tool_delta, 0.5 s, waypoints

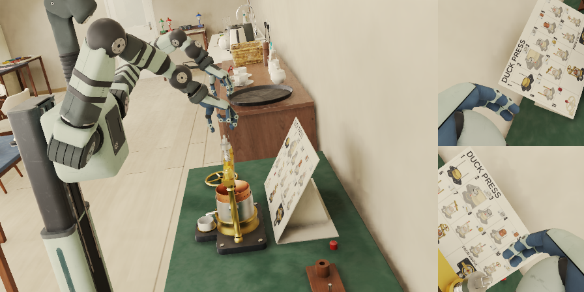R -51 395 1234, 0 100 0, 99 0 12, 46, tips 12 10 104, 20 68 106, 5 69 105, -9 34 55. L -47 379 1604, 0 100 0, -90 0 43, 44, tips 13 -11 105, 20 -67 105, 6 -68 105, -8 -34 56. Base. Camera 759, -5 34 94, 99 15 0

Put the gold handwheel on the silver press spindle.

R469497494500500500501i500500500m500500500r500500500 L500514526500500500503t500502500i500498500m500500500r500500500 B500500500
